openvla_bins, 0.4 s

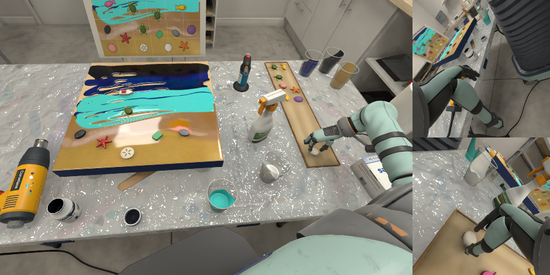R 368 39 700, -7 56 82, -99 -11 -1, 26, tips 11 0 104, 15 40 104, 5 37 63. L -587 346 349, 1 60 80, -66 61 -45, 81, tips 13 16 100, 18 -95 101, 3 -95 102. Base. Head -25 50. Camera 611, 5 -56 -83

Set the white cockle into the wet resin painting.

133 126 124 126 154 163 81 128 128 128 128 128 128 128 128 128 128 128 128 128 128 128 255 128 128 128 128 128 128 128 128 128 128 128 128 128 128
